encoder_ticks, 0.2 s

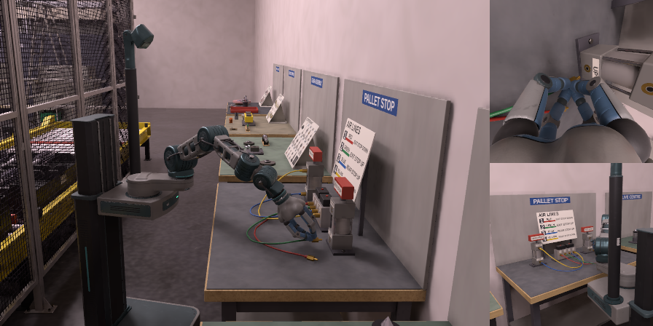R joints -12 49 55 64 -28 25 24, 806 -223 55, 64 5 -77, 59 -67 45, 6, tips 0 -15 157, 8 0 157, 0 10 158, -10 0 158. Torso joints 579. Base. Camera 891 -1670 670, -21 95 -24, 97 22 1
1908,2609,2677,2777,1730,2338,2326,6,0,-15,157,8,0,157,0,10,158,-10,0,158,579,0,0,2048

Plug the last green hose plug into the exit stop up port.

1918,2582,2687,2753,1742,2354,2340,0,0,0,149,-14,0,142,0,-15,142,15,0,142,579,0,0,2048
